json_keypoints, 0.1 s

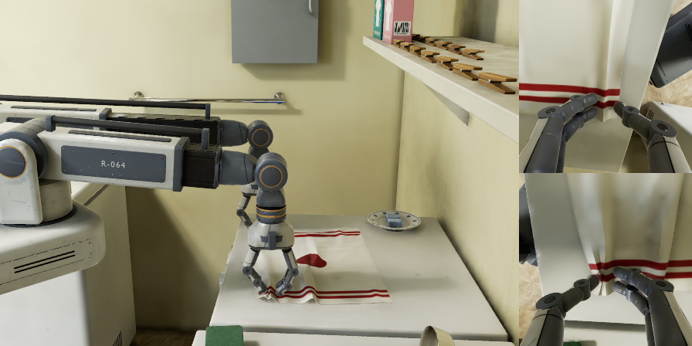R 393 -483 26, 0 0 -100, 79 -62 0, 18, tips 0 -17 144, 12 19 146, -12 17 146. L 590 -215 25, -1 0 -100, -79 61 1, 22, tips 0 20 145, 12 -19 147, -12 -19 147. Camera -296 -1256 575, 62 73 -28, 76 -65 -1
{"right": {"points": [393.5, -482.8, 145.9, 378.2, -470.9, 26.0, 408.2, -494.4, 25.9], "thumb": [0.0, -17.2, 144.2], "index": [11.5, 18.7, 145.9], "middle": [-11.5, 17.2, 145.8]}, "left": {"points": [591.3, -215.8, 144.7, 573.2, -202.5, 25.0, 606.6, -228.3, 24.5], "thumb": [0.0, 20.1, 145.1], "index": [11.5, -19.1, 146.5], "middle": [-11.5, -19.3, 146.9]}}

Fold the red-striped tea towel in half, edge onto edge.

{"right": {"points": [393.5, -482.7, 136.4, 376.6, -469.5, 16.5, 410.1, -495.7, 16.4], "thumb": [0.0, -20.6, 144.8], "index": [11.5, 19.2, 146.4], "middle": [-11.5, 19.1, 147.2]}, "left": {"points": [591.3, -215.7, 136.3, 573.1, -202.2, 16.6, 606.9, -228.4, 16.1], "thumb": [0.0, 20.9, 145.2], "index": [11.5, -19.6, 146.4], "middle": [-11.5, -19.4, 146.2]}}
